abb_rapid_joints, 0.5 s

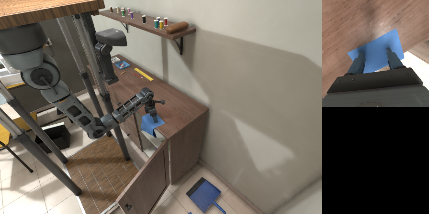R joints -84 6 -1 101 -3 -100 -161, 356 463 815, 6 13 -99, 91 -41 0, 62. Torso joints 483. Camera 1036 9 1650, -59 45 -67, 64 76 -5
MoveAbsJ [-84.3,6.2,-0.8,101.4,-2.6,-99.9,-161.2], vmax, fine, tool0;
g_MoveTo 62.2;
Set_torso [482.8];

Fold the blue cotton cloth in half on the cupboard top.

MoveAbsJ [-84.2,5.7,-0.9,101.7,-2.6,-99.9,-161.2], vmax, fine, tool0;
